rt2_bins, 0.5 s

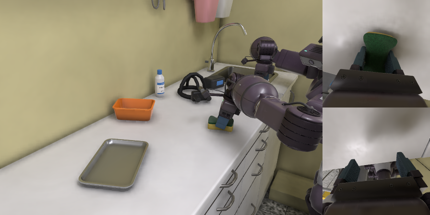R 559 0 950, 0 0 -100, 0 -100 0, 94. L 601 380 884, 27 7 -96, 29 -96 1, 48. Camera 260 1326 1358, 51 -77 -39, -83 -55 0

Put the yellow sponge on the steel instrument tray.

0 128 128 128 128 128 128 0 113 175 129 128 128 128 131
